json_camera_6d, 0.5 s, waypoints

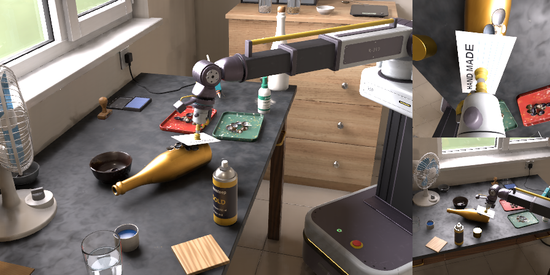R -28 6 1367, -16 94 30, -87 -28 41, 0. Camera 716, -3 -89 -46
{"arm": {"position": [-0.028, 0.006, 1.367], "rotation": [-0.465, 0.195, -0.864, -0.871, -0.275, 0.406], "gripper": 0.000}}

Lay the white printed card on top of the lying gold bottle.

{"arm": {"position": [-0.029, 0.006, 1.366], "rotation": [-0.465, 0.197, -0.863, -0.871, -0.275, 0.407], "gripper": 0.040}}
